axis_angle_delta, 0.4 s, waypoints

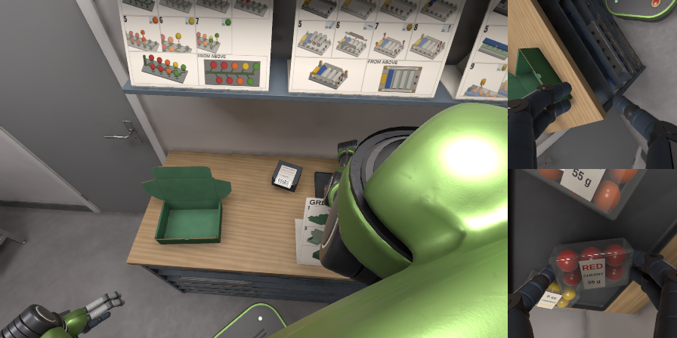R 293 -747 928, 0 -25 -97, 97 -25 7, 84, tips 0 -50 146, 12 51 147, -12 51 147. L 404 254 1036, 14 -56 -82, -5 82 -57, 50, tips 0 34 145, 12 -33 146, -12 -33 146. Base. Head -36 53. Camera 93 -46 1832, 49 -35 -80, -59 -81 0

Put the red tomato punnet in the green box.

right position: -0.2 0.1 3.0; gripper: 7.0; thumb: 0.0 0.9 0.0; index: 0.0 -0.7 0.0; middle: 0.0 -0.8 0.0
left position: 0.0 0.1 0.0; rotation: -0.88 0.29 -0.39 0.1; gripper: 5.0; thumb: 0.0 0.0 0.0; index: 0.0 -0.1 0.0; middle: 0.0 0.0 0.0
base: 0.0 0.0 0.0
